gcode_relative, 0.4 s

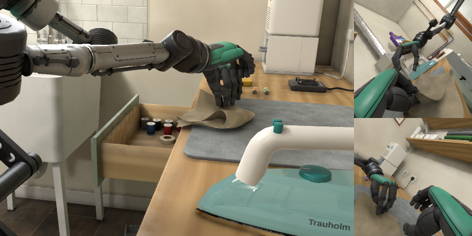R 604 148 286, 38 51 -77, 46 62 63, 42, tips 15 18 124, 21 75 125, 4 75 126, -12 76 121, -27 77 109. L 586 231 214, 19 -68 -70, -17 68 -71, 0, tips 15 -38 125, 23 -50 125, 4 -46 125, -13 -47 122, -28 -49 109. Camera 607 -720 471, -13 94 -31, 99 15 3

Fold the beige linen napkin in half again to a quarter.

T2 G91 G1 X15.3 Y7.4 Z-4.6
